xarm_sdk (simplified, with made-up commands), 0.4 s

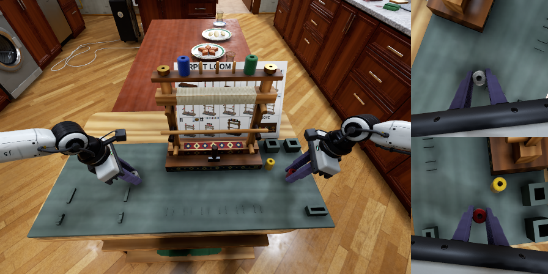R 480 -287 42, 7 30 -95, 97 -23 0, 27. L 471 235 42, 16 -26 -95, -85 -53 0, 28. Base. Head 0 49. Camera 149 0 612, 66 0 -75, 0 -100 0
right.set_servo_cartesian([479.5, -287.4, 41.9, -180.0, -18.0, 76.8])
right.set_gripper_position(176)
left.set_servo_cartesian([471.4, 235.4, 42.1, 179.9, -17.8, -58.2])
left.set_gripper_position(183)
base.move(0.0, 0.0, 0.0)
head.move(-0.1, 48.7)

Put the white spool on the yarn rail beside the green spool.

right.set_servo_cartesian([472.5, -264.6, 126.3, -180.1, -20.7, 79.1])
right.set_gripper_position(111)
left.set_servo_cartesian([471.4, 203.6, 122.1, 179.6, -16.7, -58.2])
left.set_gripper_position(112)
